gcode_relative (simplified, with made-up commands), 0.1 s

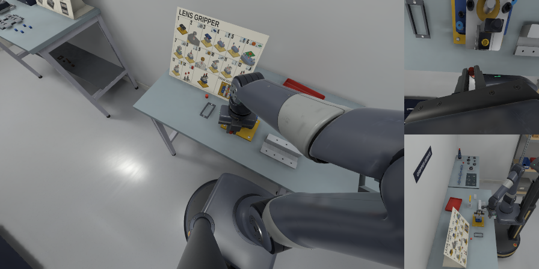R 278 220 105, 0 0 -100, 35 -94 0, 15. Base. Head 30 64. Camera -6 185 611, 38 22 -90, 50 -87 0

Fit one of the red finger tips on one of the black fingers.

G91 G1 X10.2 Y-1.7 Z19.8 A0.0 B0.0 C0.0 S0.2
